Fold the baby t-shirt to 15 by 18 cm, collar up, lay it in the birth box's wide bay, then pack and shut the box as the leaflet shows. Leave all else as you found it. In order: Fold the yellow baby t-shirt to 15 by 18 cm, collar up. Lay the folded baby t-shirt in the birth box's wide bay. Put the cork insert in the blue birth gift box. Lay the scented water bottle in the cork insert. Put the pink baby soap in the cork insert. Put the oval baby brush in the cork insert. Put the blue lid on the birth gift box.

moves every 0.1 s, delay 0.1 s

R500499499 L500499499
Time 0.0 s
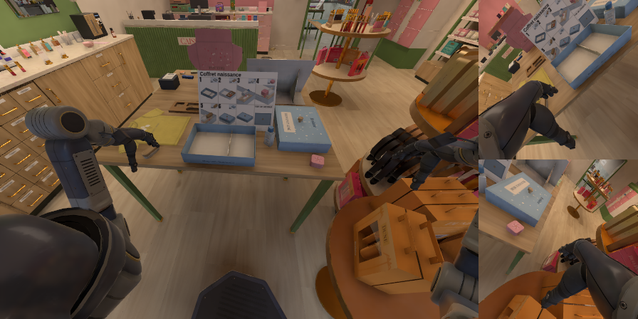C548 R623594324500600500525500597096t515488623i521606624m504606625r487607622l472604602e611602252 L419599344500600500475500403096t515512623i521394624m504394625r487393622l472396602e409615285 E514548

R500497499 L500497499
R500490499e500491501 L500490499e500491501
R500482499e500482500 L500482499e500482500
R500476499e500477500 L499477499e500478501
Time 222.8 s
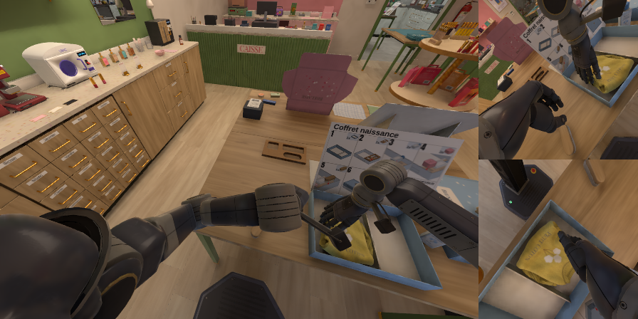C548 R594633297564574479428567520029t555604575i526641600m504653602r482645597l460624584e624577243 L536612298504600496439500420015t515468625i521438625m504438626r487438622l472436609e468616302 E514548

R489489496499501499500
R486492493498501499500
R485494490498502499500
R488497488498502499500e500497504
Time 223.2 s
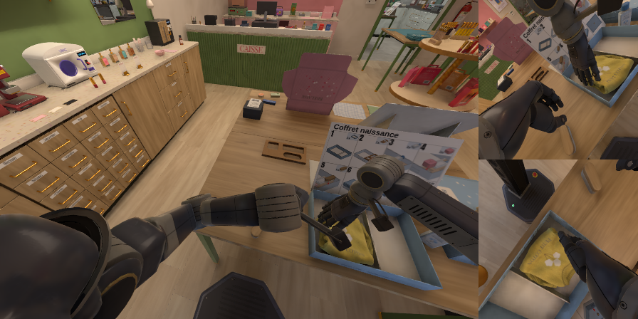C548 R589630294564573476429568519029t555604575i526641600m504653602r482645597l460624584e624576245 L536612298504600496439500420015t515468625i521438625m504438626r487438622l472436609e468616302 E514548

R490499486498501499500
R490501485498501498500
R490502484498502498500
R492504486
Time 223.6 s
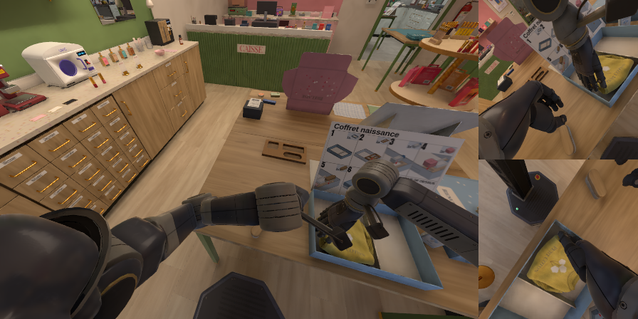C548 R585629288565571473431570519029t555604575i526641600m504653602r482645597l460624584e624575245 L536612298504600496439500420015t515468625i521438625m504438626r487438622l472436609e469615302 E514548

R494506489499501499500
R496508492
R497509495
R499508497
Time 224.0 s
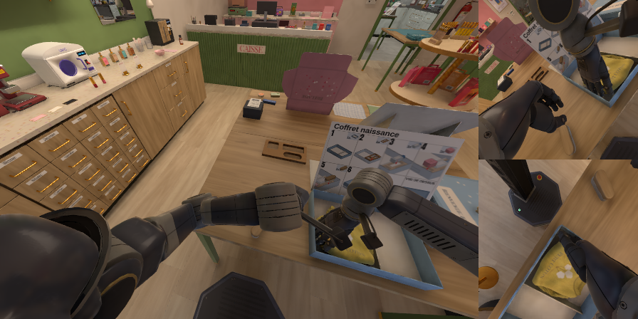C548 R584633284565570471432571519029t555604575i526641600m504653602r482645597l460624584e624577244 L536612298504600496439500420015t515468625i521438625m504438626r487438622l472436609e469615302 E514548

R500506498
hold
hold
hold
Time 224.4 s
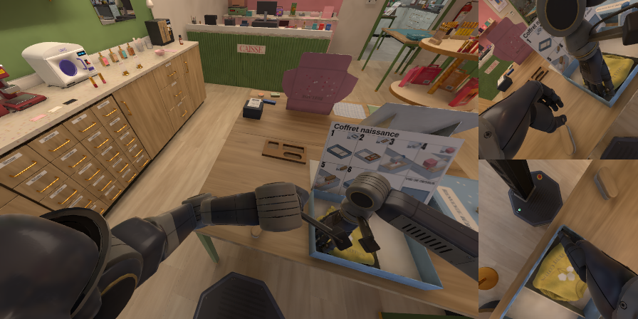C548 R584635284565570471432571519029t555604575i526641600m504653602r482645597l460624584e624578243 L536612298504600496439500420015t515468625i521438625m504438626r487438622l472436609e469615302 E514548

R499495499
R499489499
R500484499501499501500
R502482500502499503500
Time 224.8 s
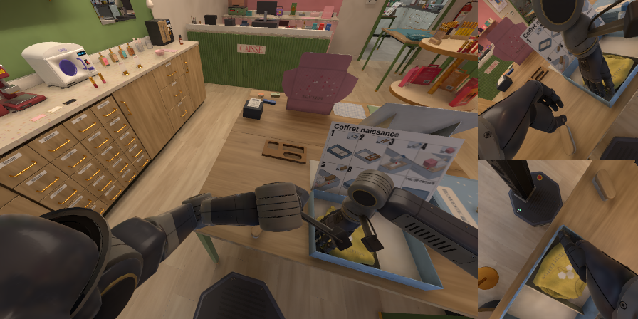C548 R584631284565571472431570519029t555604575i526641600m504653602r482645597l460624584e624577243 L536612298504600496439500420015t515468625i521438625m504438626r487438622l472436609e469615302 E514548

R503487500502499503500
R505494500502499503500
R510499500503499505500
R514501501503499507500e502501474
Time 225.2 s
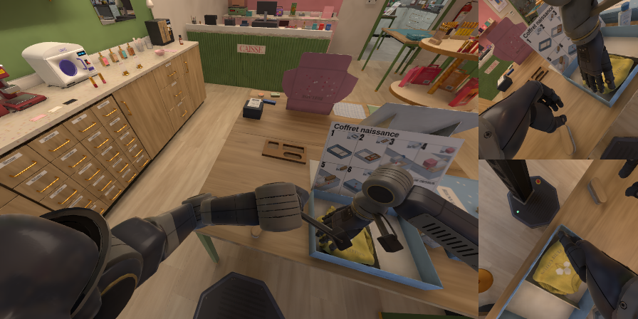C548 R587628284561576476427565520029t555604575i526641600m504653602r482645597l460624584e625576236 L536612298504600496439500420015t515468625i521438625m504438626r487438622l472436609e469615302 E514548

R517502502504498508500e501502473
R518503503505498508500
R518503503504499508500
R516504503504499507500
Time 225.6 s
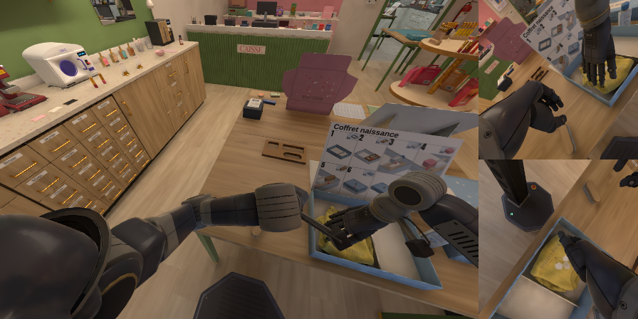C548 R595630286551584482419554522029t555604575i526641600m504653602r482645597l460624584e625579225 L536612298504600496440500420015t515468625i521438625m504438626r487438622l472436609e468616302 E514548

R514508502504499507500
R513510501504499507500
R512511501503499506500
R510513500503499505500
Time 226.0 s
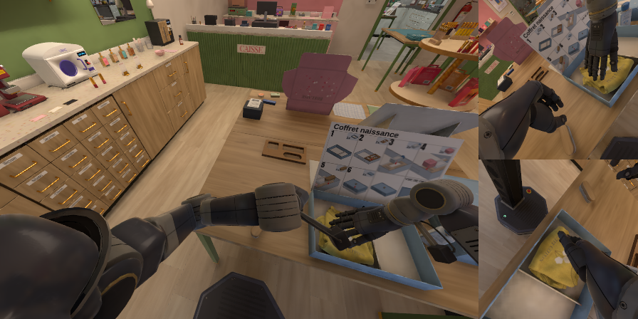C548 R601634287542590487413544523029t555604575i526641600m504653602r482645597l460624584e623583218 L536612298504600496439500420015t515468625i521438625m504438626r487438622l472436609e468616302 E514548

R506513500502500503500
R503511499501500501500
R501508499
R500505499500500500500
